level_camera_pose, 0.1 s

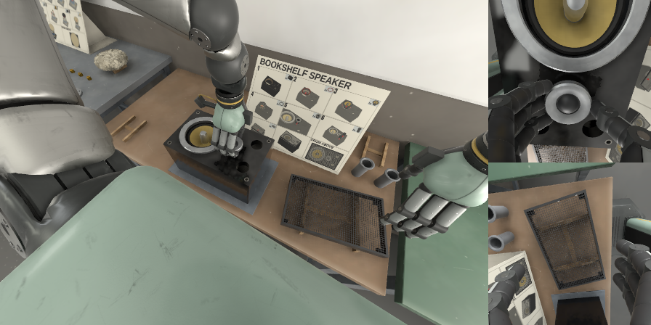R 325 345 127, 0 100 0, -51 0 -86, 111, tips 0 -65 145, 23 64 147, 0 64 147, -23 63 147. L -31 405 320, 0 100 0, 48 0 88, 52, tips 0 33 145, 23 -29 146, 0 -36 147, -23 -27 146. Base. Camera 588, 0 85 52, 100 0 0
R581586282500600500449500414111t500500500i500500500m500500500r500500500 L492601330500600500548500588052t500500500i500500500m500500500r500500500 B500500500

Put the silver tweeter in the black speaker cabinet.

Rr500501500 L492602330500600500548500588037t500485496i500507498m500515497r500504499
